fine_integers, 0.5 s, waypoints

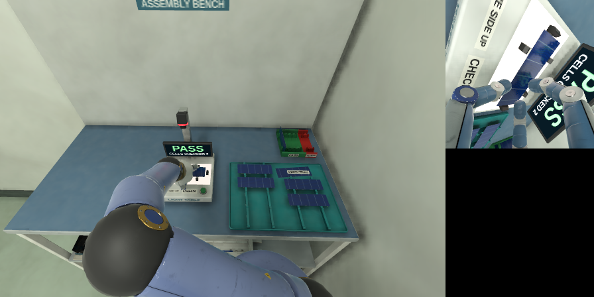R 510 297 92, 57 -1 -82, 82 -1 57, 27, tips 0 -21 147, 19 11 147, -19 11 146. Base. Head 0 46. Camera 21 151 737, 70 0 -72, 0 -100 0
50989,29744,9160,18833,18547,5837,2748,0,-2148,14654,1921,1100,14670,-1863,1094,14639,0,0,0,2,7982

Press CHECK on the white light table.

52098,30955,8273,18669,17173,3688,3394,0,-2498,14654,2121,1200,14670,-2163,1245,14639,2,-47,-2,-6,7976
